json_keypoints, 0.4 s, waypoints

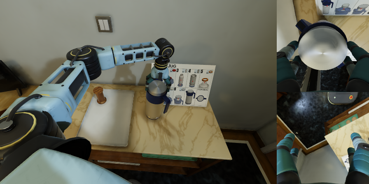R 365 -303 418, 0 0 -100, 0 100 0, 112, tips 19 -66 131, 19 66 131, -19 66 131, -19 -66 131. L 557 216 270, 0 0 -100, 49 -87 0, 97, tips 19 56 131, 19 -57 131, -19 -57 131, -19 55 131. Base. Head 34 48. Camera 120 43 738, 55 38 -74, 56 -83 0
{"right": {"points": [365.6, -303.6, 538.4, 365.3, -369.2, 418.4, 365.4, -237.5, 418.5], "thumb": [18.6, -65.8, 131.2], "index": [18.6, 65.7, 131.2], "middle": [-18.6, 65.7, 131.2], "ring": [-18.6, -65.7, 131.2]}, "left": {"points": [557.2, 215.9, 389.6, 586.1, 164.6, 269.7, 528.2, 266.7, 269.6], "thumb": [18.7, 56.1, 130.8], "index": [18.6, -57.4, 131.1], "middle": [-18.6, -57.2, 131.0], "ring": [-18.6, 55.4, 131.3]}, "base": [0.0, 0.0, 0.000], "head": [0.594, 0.837]}

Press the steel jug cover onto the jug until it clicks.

{"right": {"points": [366.3, -303.3, 538.1, 366.2, -369.1, 418.1, 366.2, -237.4, 418.2]}, "left": {"points": [557.0, 216.0, 390.0, 589.5, 158.3, 270.1, 524.5, 272.9, 269.8], "thumb": [18.6, 67.9, 129.8], "index": [18.6, -68.6, 130.0], "middle": [-18.6, -68.7, 129.9], "ring": [-18.6, 67.8, 130.2]}}
